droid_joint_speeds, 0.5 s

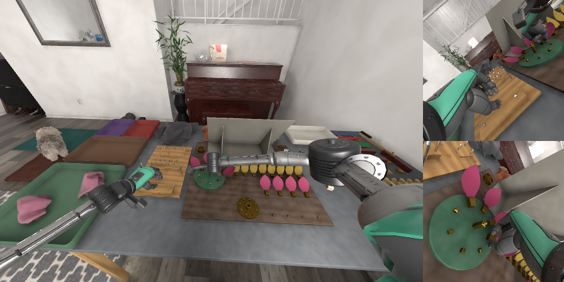R joints 73 39 -99 91 29 -76 79, 544 -216 44, -3 -30 -95, 97 -25 5, 2, tips 15 36 124, 16 59 125, 7 45 63, -11 43 56, -22 42 50. L joints 44 47 -67 98 30 -21 29, 544 75 80, 34 -25 -91, -72 55 -42, 15, tips 15 -31 125, 21 -62 126, 4 -62 126, -12 -62 122, -28 -65 109. Torso joints 320. Base. Camera 108 -26 591, 76 -25 -60, -30 -95 2

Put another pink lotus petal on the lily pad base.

[0.00, 0.00, 0.00, 0.01, 0.00, 0.00, 0.00, 0.95, -0.005, -0.047, 0.016, -0.006, 0.040, 0.014, 0.000, 0.000, 0.000, 0.000, 0.000, 0.000, 0.000, 0.000, 0.000, 0.00, 0.00, 0.00, 0.00, 0.00, 0.00, 0.00, 0.84, 0.000, 0.000, 0.000, 0.000, 0.000, 0.000, 0.000, 0.000, 0.000, 0.000, 0.000, 0.000, 0.000, 0.000, 0.000, 0.000, 0.000, 0.000, 0.000]
